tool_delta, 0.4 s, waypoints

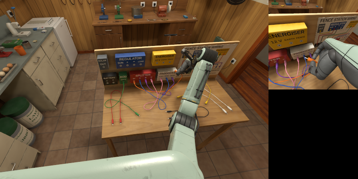R 296 533 631, -43 89 11, 54 16 83, 0, tips 23 42 129, 25 67 131, 8 53 78, -13 51 70. Base. Head 83 48. Camera 792, 0 74 67, 100 0 0

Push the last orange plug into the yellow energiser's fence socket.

R519513492498500508500t500503498i501497498m500500501r499500500
